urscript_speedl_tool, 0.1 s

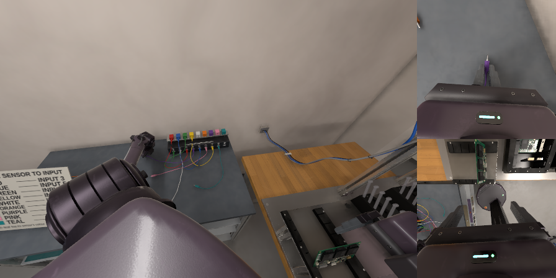R 300 345 13, 0 100 0, 24 0 -97, 110. L -425 745 586, -38 91 17, 39 -1 92, 10. Base. Head 42 45. Camera 1592, 0 71 70, 100 0 0

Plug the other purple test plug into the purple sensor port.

speedl(in_tool([0.000, 0.000, 0.000, 0.00, 0.00, 0.00]), a=5) # right
rq_move(0) # right
speedl(in_tool([0.015, -0.008, -0.162, -0.07, 0.18, 0.17]), a=5) # left
rq_move(255) # left
set_base([0.000, 0.000, 0.00])
set_head([0.00, 0.00])
